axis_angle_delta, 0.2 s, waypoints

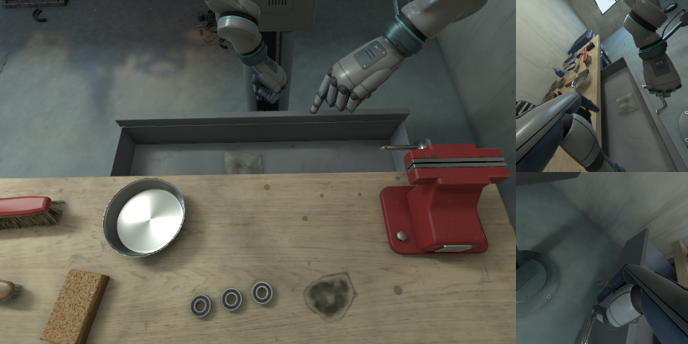R 294 -1 840, 8 -29 -95, 7 96 -28, 0, tips 15 39 122, 16 59 121, 7 36 87, -9 32 79, -18 32 70. L 443 152 1001, 0 0 -100, -38 93 0, 65, tips 15 10 122, 16 -103 119, 6 -36 87, -9 -31 79, -18 -32 70. Camera 804 21 1438, -43 -5 -90, -3 100 -4

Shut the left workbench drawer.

right position: -0.6 0.1 -2.6; rotation: 0.47 -0.88 0.00 1.8; gripper: 0.1; thumb: 0.0 0.4 0.0; index: 0.0 0.0 0.0; middle: 0.0 0.0 0.0; ring: 0.0 0.0 -0.1; little: 0.0 0.0 0.0
left position: 0.0 0.0 -0.1; gripper: 6.5; thumb: 0.0 0.0 -0.1; index: 0.0 0.1 0.0; middle: 0.0 0.0 0.0; ring: 0.0 0.0 -0.1; little: 0.0 0.0 0.0
